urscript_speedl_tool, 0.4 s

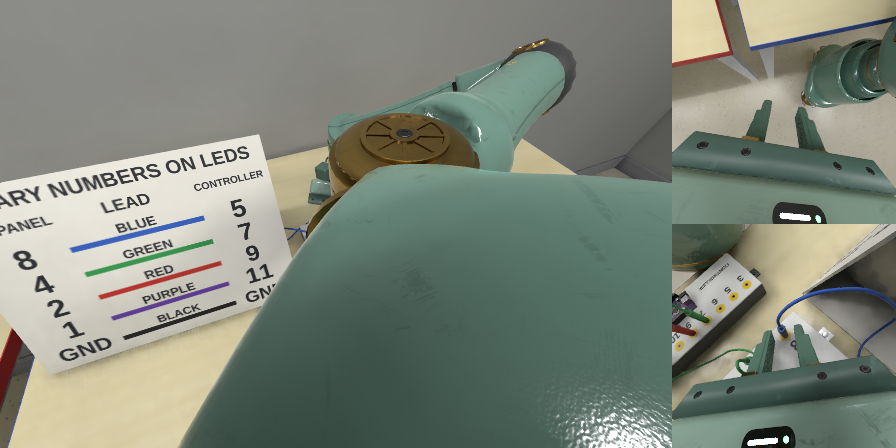R -8 436 314, -15 70 -69, -98 0 21, 28. L -303 309 -301, 2 93 38, 100 0 -5, 34. Base. Head -82 50. Camera 494, 0 77 64, 100 0 0

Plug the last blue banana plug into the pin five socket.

speedl(in_tool([0.001, -0.002, -0.020, 0.00, 0.00, 0.00]), a=5) # right
rq_move(190) # right
speedl(in_tool([0.000, 0.000, 0.000, 0.00, 0.00, 0.00]), a=5) # left
rq_move(176) # left
set_base([0.000, 0.000, 0.000])
set_head([0.00, 0.00])
